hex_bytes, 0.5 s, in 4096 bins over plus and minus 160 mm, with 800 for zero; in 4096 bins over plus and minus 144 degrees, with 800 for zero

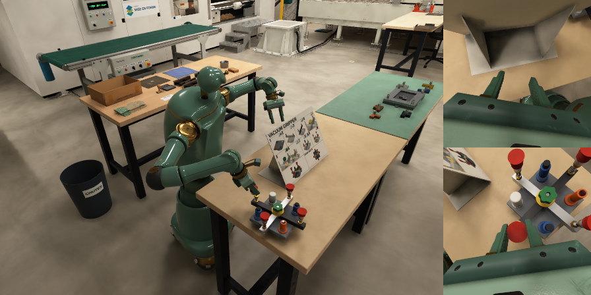R 105 812 908, 49 86 15, 29 0 -96, 34. L 286 757 1423, 19 82 -53, -94 0 -34, 52. Base. Camera 953, -2 55 84, 100 5 0

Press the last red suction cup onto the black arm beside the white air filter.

8407F88B3800800800C6080080080080080080085F800800800
